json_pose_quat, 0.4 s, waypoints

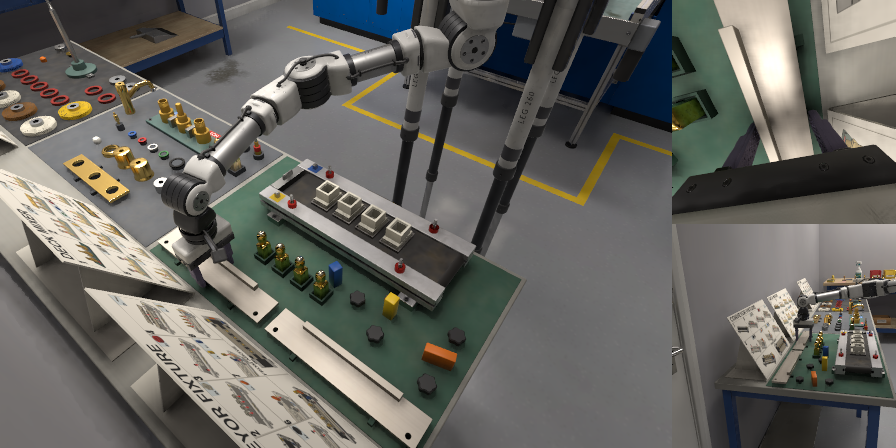R 874 -204 18, 0 0 -100, 100 -2 0, 67. Base. Camera 1120 324 715, -54 -42 -73, -61 79 0
{"arm": {"position": [0.874, -0.204, 0.018], "rotation": [0.001, -0.715, -0.699, 0.002], "gripper": 0.067}, "base": [0.000, 0.000, 0.000]}

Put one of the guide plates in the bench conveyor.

{"arm": {"position": [0.874, -0.204, 0.024], "gripper": 0.049}}
